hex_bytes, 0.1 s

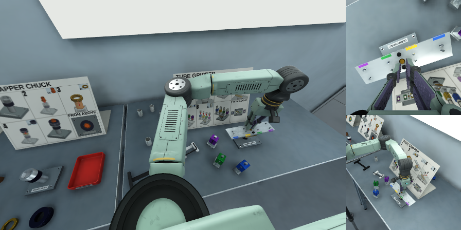R 378 448 338, 0 100 0, -99 0 15, 12. Base. Head -12 48. Camera 542, 0 74 67, 100 0 0

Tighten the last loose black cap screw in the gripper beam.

80080080080080161AE79800800800800800
